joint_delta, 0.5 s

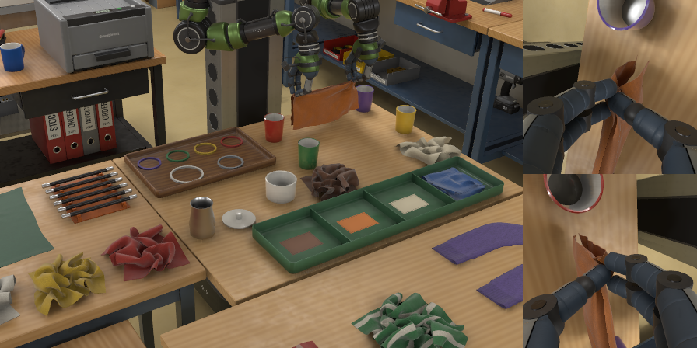R joints -46 -16 124 -11 -98 -136, 241 -24 149, -41 0 -91, -91 1 41, 0, tips 0 -8 146, 12 4 147, -12 4 147. L joints -11 -29 133 -8 -91 -164, 242 193 149, -41 0 -91, 90 13 -41, 0, tips 0 7 144, 12 -3 146, -12 -5 147. Torso joints 736. Base. Camera 1861 -1159 1003, -73 46 -50, 52 85 1

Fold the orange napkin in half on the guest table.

R483487507497504518500t500520490i500486493m500484492 L491479508495513513501t500486493i500511494m500513494 B500500500
